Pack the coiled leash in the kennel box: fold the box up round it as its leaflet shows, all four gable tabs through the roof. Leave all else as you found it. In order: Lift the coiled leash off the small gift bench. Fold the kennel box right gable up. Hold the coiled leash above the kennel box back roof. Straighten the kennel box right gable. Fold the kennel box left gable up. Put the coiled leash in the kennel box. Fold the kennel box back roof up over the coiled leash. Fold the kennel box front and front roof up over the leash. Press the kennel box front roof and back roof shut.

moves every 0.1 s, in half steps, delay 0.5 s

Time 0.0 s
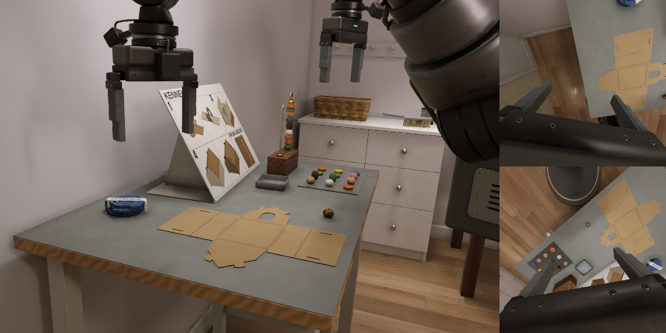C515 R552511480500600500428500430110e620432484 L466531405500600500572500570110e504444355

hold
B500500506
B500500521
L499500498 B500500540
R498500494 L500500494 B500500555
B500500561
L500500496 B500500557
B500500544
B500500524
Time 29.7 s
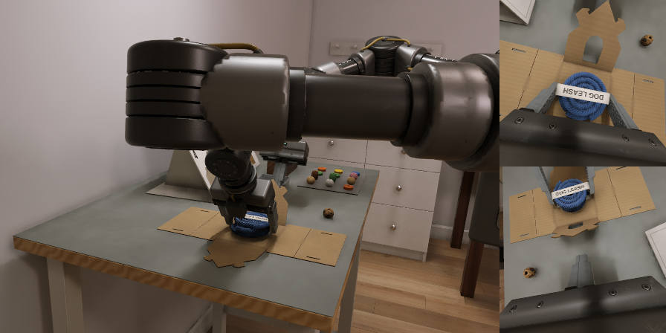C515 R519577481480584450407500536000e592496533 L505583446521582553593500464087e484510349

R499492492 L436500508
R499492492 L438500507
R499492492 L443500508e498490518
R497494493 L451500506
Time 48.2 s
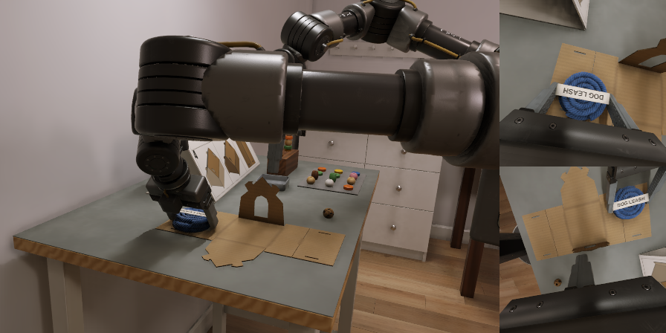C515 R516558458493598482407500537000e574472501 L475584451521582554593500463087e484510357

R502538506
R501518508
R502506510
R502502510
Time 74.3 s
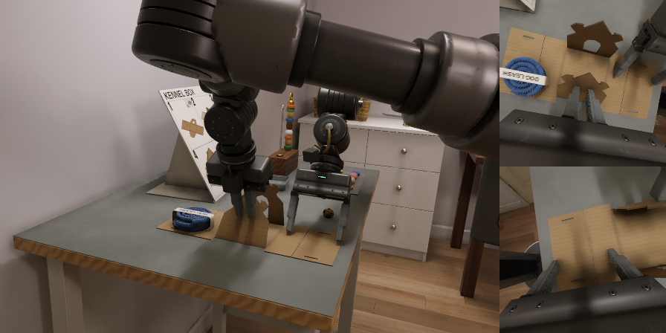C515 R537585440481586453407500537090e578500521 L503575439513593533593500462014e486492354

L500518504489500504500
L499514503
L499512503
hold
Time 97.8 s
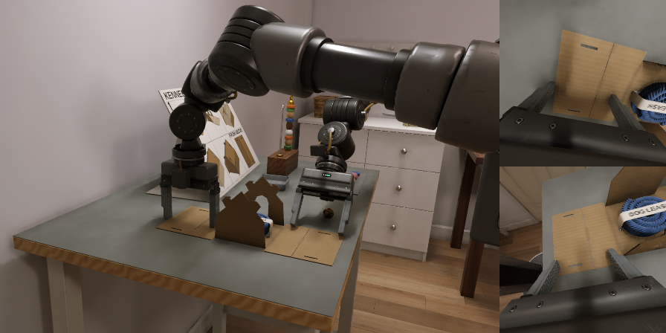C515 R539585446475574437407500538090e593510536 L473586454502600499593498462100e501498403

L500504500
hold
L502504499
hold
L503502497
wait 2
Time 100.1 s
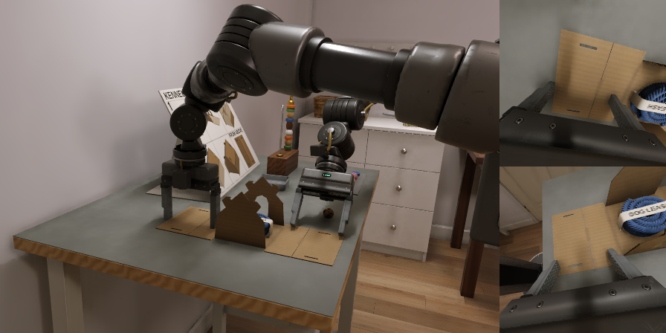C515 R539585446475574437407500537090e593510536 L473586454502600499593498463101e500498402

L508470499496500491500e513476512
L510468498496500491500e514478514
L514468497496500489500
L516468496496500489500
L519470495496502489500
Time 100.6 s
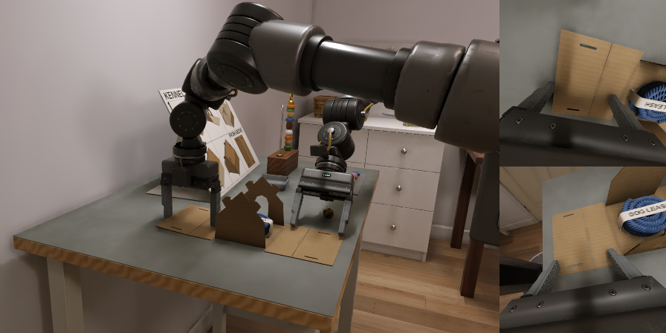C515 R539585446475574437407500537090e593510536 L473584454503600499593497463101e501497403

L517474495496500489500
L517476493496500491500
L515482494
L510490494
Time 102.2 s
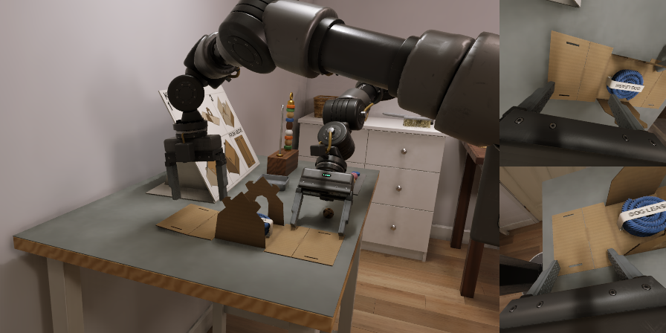C515 R539585446475574437407500537090e593510536 L477573453513599495592486463100e505490406

L506510498
L507504497
L507504497
L506504498
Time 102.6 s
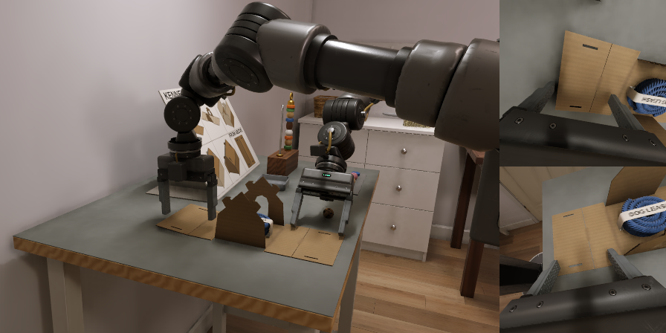C515 R539585446475574437407500537090e593510536 L472584454506600498593494463100e503497406

L504504499
hold
hold
L504498499
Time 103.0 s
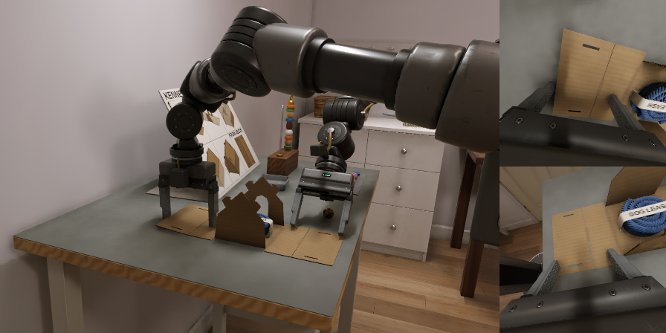C515 R539585446475574437407500537090e593510536 L473586454504600498593495463100e502498405

L504490499
L506480498499500496500
L507474497498500494500
L511470496496500491500
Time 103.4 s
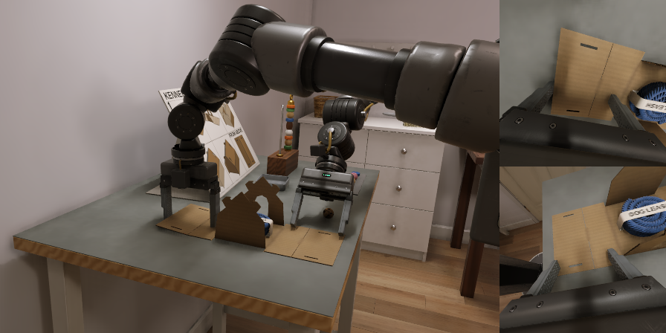C515 R539585446475574437407500537090e593510536 L473586454504600498593496464101e501498404

L514468497496502489500
L516468496496500489500
L520470496496500489500
L519474495496500489500
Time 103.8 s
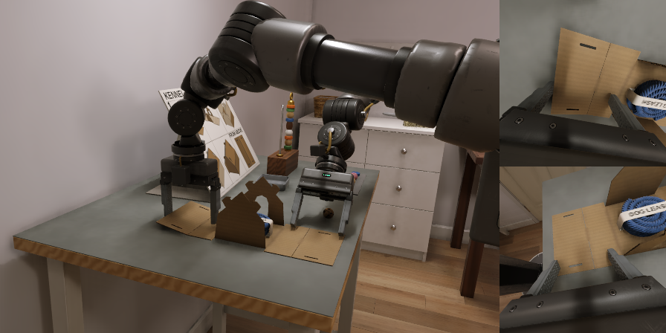C515 R539585446475574437407500537090e593510536 L474583454505600498593495464101e501496403

L517478495496502489500
L515482494
L513486495
L509492494
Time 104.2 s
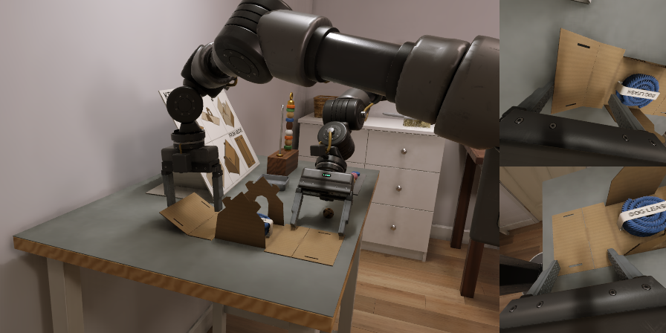C515 R539585446475574437407500537090e593510536 L476577453510599496593489464101e503493405

hold
hold
hold
L497504503500500500479
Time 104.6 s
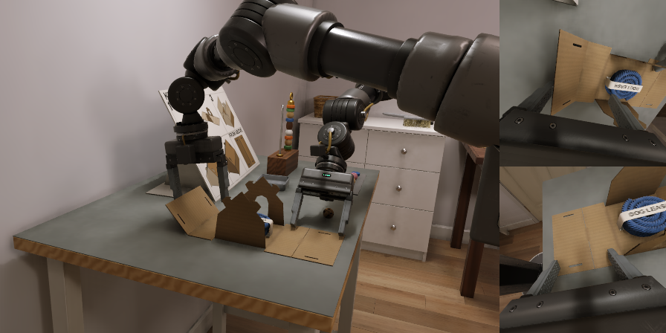C515 R539585446475574437407500537090e593510536 L479573452516599494592483463100e505491407

L495506504501500504460
L496508506502500506500
L496506506503500507460
L498506507504500509464
L498504507504500509460
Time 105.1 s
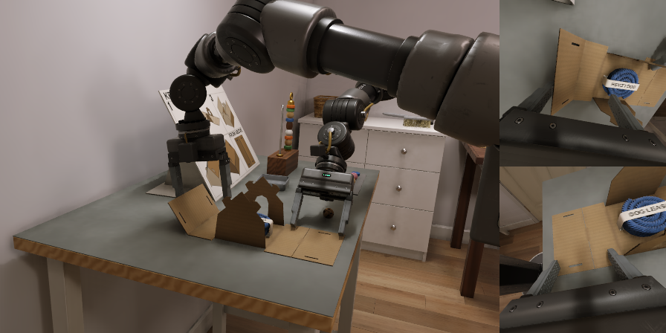C515 R539585446475574437407500537090e593510536 L480572451516599494591483463100e504489405

L498504505504500511472
L497504503504500511476
L499504503504500509500
L499502503503500507500
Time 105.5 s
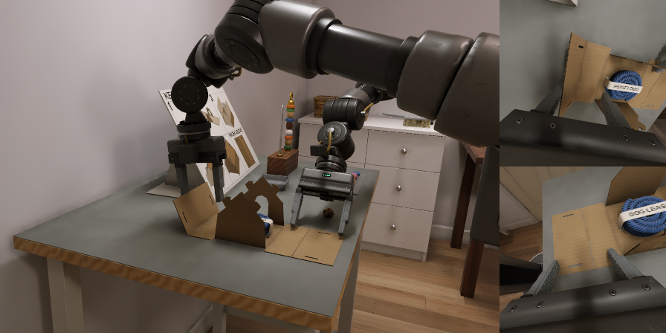C515 R539585446475574437407500537090e593510536 L479573452512599495592487463054e503489403

hold
hold
hold
L500502500500500500492
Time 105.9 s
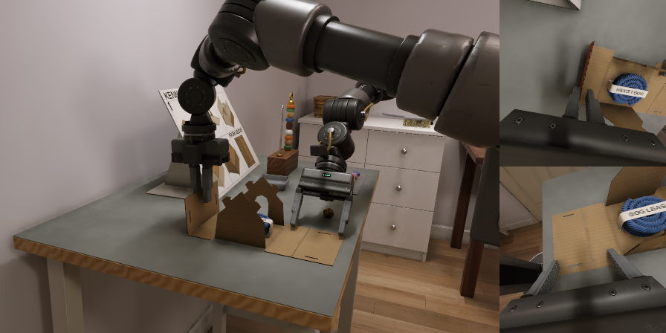C515 R539585446475574437407500537090e593510536 L479574453505600498593495463008e501488400

hold
hold
hold
hold
hold
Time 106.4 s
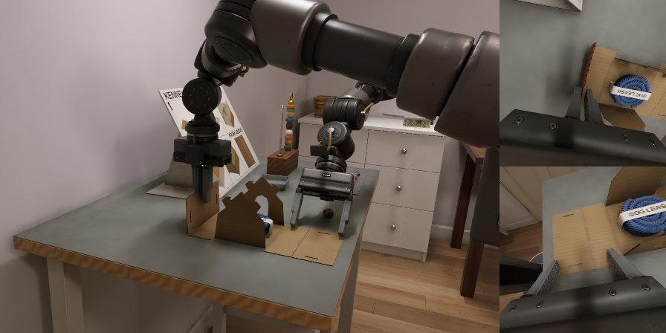C515 R539585446475574437407500537090e593510536 L479574453502600499593498463008e500488398

hold
hold
L498498501
L500492500
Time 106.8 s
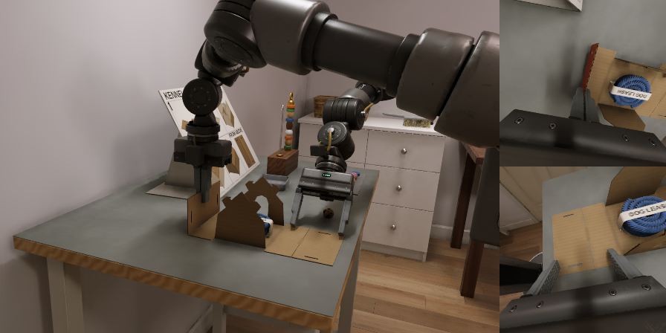C515 R539585446475574437407500537090e593510536 L479574453501600499593499463001e500488398

L500486500
L502480499
L506476498501500502500
L511474496
L517474495502500506500
L523476493502500506500
L531476490504500509500e496468469
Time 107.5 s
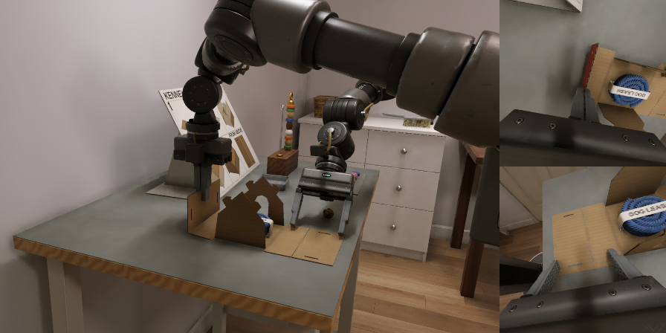C515 R539585446475574437407500537090e593510536 L479572453501600499593499463001e500487398

L535478486505500513500
L537482485507500517500
L535488486507500519500
L533492487508500520500e503472480
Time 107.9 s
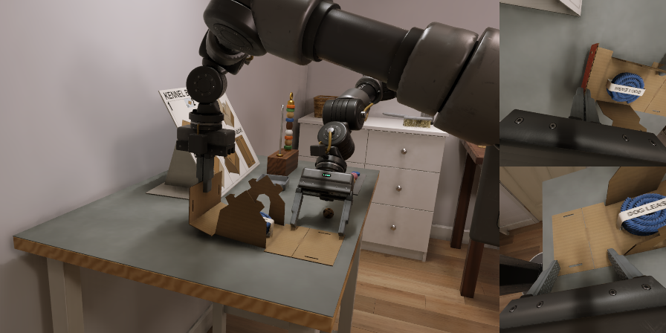C515 R539585446475574437407500537090e593510536 L481567453498600500593502463001e500483395

L533496487509500522500e513462489
L532498488508500520500
L527502492507500517500
L519502495505500513500
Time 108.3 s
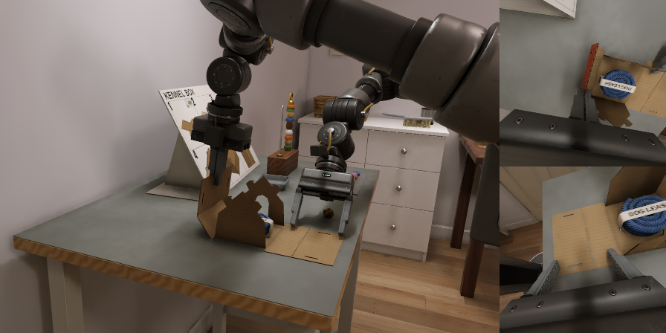C515 R539585446475574437407500537090e593510536 L487562450487599505592514464001e499477389

L512502497504500509500
L506502498
L502502499
hold
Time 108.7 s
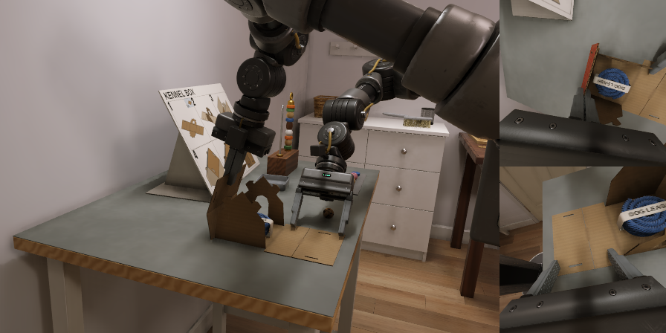C515 R539585446475574437407500537090e593510536 L493561448472595511589530465001e500471386

hold
hold
hold
L501500502500500500500
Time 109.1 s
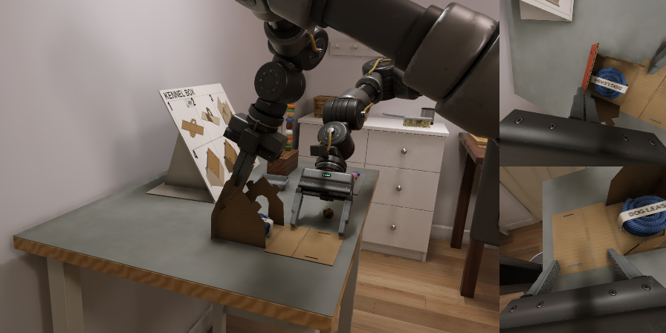C515 R539585446475574437407500537090e593510536 L496561447465593514586538466001e501470387

hold
hold
hold
hold
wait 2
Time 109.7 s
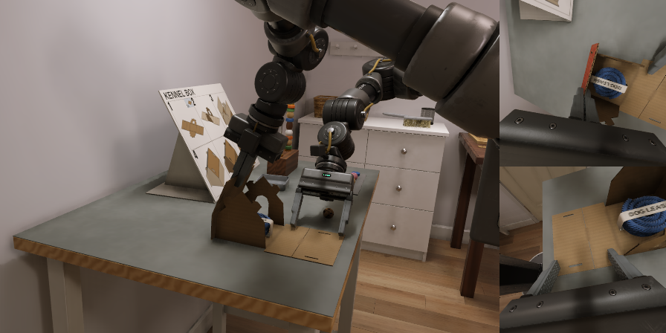C515 R539585446475574437407500537090e593510536 L496561447465593514586538466001e501470387

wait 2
L502502499501500502500
L504504499502500506500
L504506500504500511500
L504506500505500513500
L504506500505500513500
L504504500504500511500
L504502500504500511500e512490515
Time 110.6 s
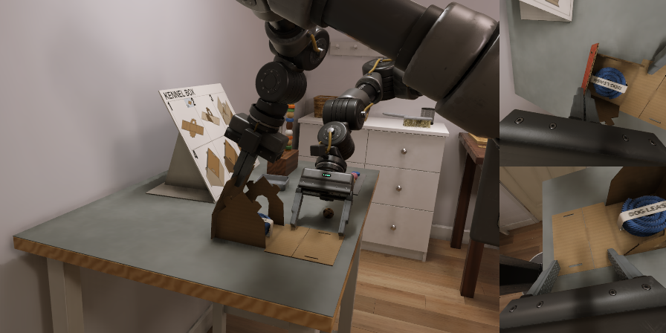C515 R539585446475574437407500537090e593510536 L497561446464592514586539466001e502470387

L504502499504500511500e517484517
L504504499504500511500e523480521
L504506499504500511500
L504504499504500509500e519490521
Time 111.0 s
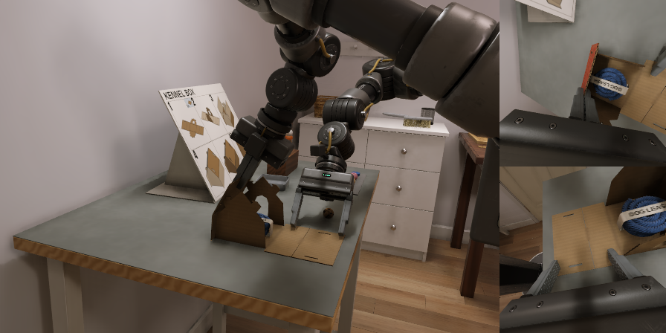C515 R539585446475574437407500537090e593510536 L498562446457589517582547467001e503470389

L502502499502500506500
L500502500501500504500
hold
hold
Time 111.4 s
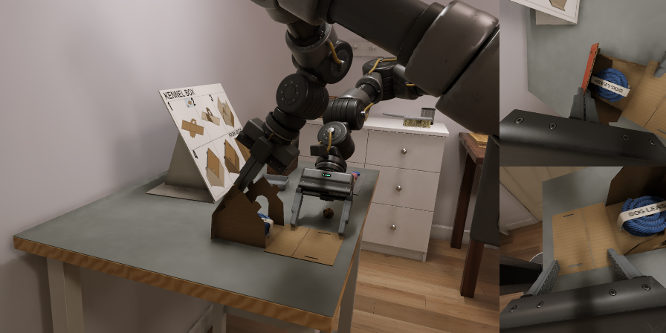C515 R539585446475574437407500537090e593510536 L498563446450584520578554469001e506468393

L500502500
L500502500499500498500
L502502499
L503504501500500500500
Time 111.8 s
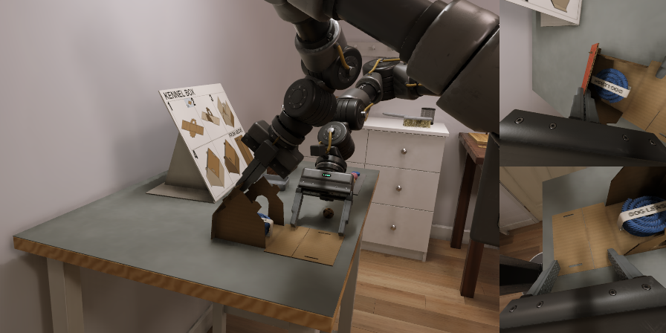C515 R539585446475574437407500537090e593510536 L499563446445581522575559470001e509466396

L504504500501500504500
L506504500503500507500
L506508500503500507500
L504510500503500507500
L503512501503500507500e520502529
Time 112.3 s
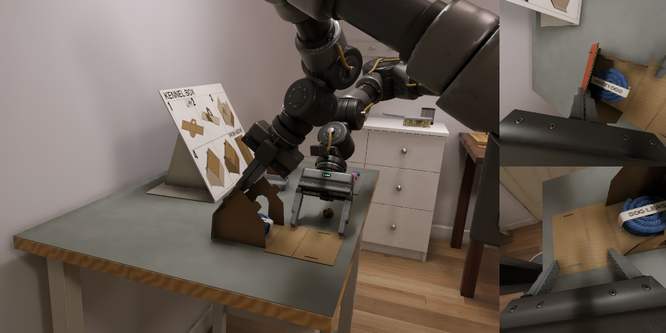C515 R539585446475574437407500537090e593510536 L499563445446581522575559470001e509466396

L503514501503500507500e523498530
L503516501502500506500e518500525
hold
hold
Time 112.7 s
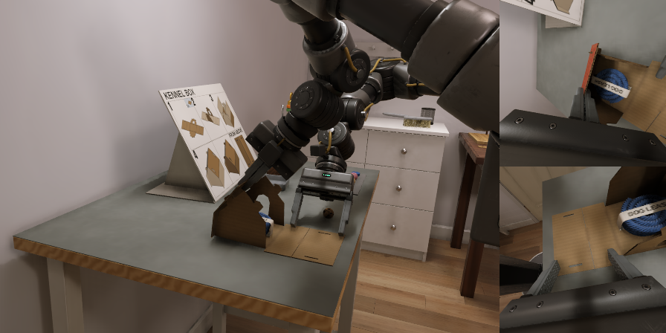C515 R539585446475574437407500537090e593510536 L500562445442578523572563471001e511466398

hold
hold
hold
hold
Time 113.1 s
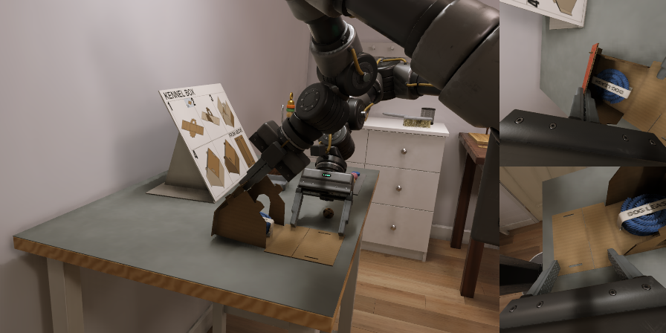C515 R539585446475574437407500537090e592510536 L501562445438575524570566472001e514464401

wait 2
L496516501498500494500
L495516504496500489500
L494514502494500485500
L496510501494500485500
L498506501495500487500
L499504503496500491500
L499502503498500494500
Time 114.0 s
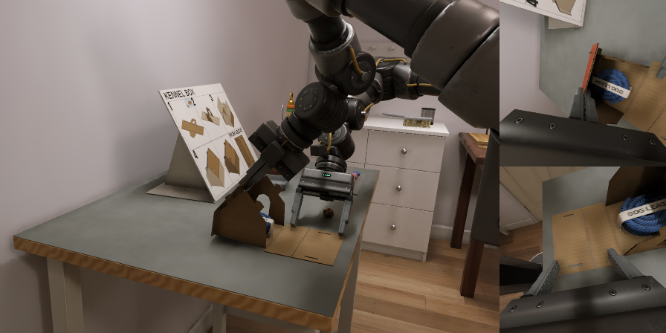C515 R539585446475574437407500537090e593510536 L500562445441577524571564472001e514464401

hold
hold
hold
hold
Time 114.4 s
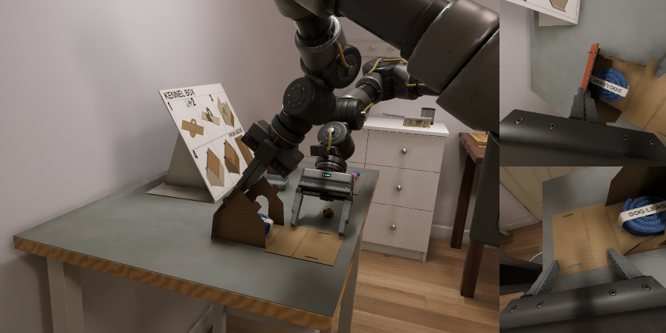C515 R539585446475574437407500537090e593510536 L500563445448583521577556469001e510465396

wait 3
L500502500501500502500
L502502499501500504500
L502504499502500506500
L502504499502500506500
hold
hold
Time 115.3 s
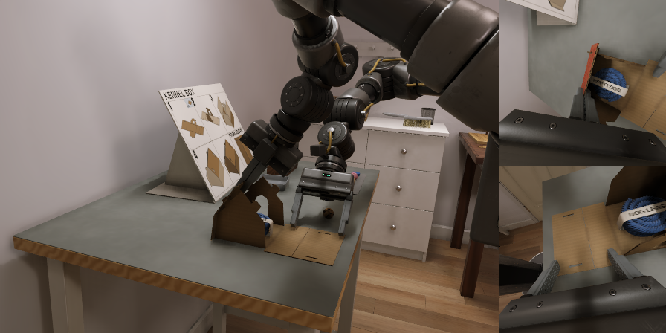C515 R539585446475574437407500537090e593510536 L499563445449583520577555469001e509465395

hold
hold
hold
hold
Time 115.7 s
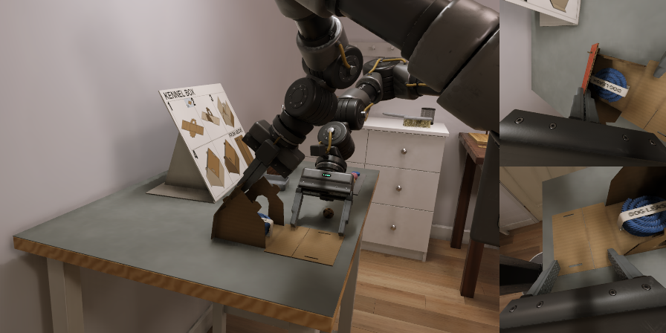C515 R539585446475574437407500537090e593510536 L500563445446581521576558470001e510465396

hold
hold
L498506501499500496500
L499506503497500493500
L499504503497500493500
L502504499498500494500
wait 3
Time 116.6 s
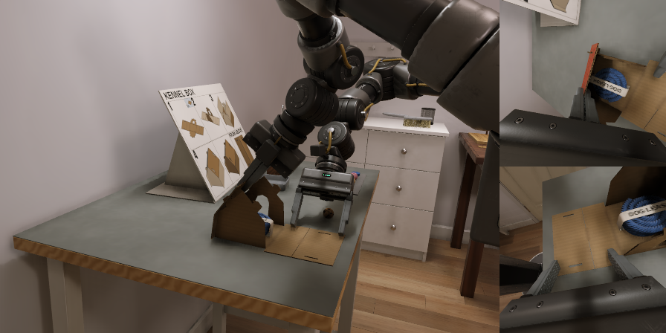C515 R539585446475574437407500537090e593510536 L500563445446581521576558470001e510465396

hold
hold
hold
hold
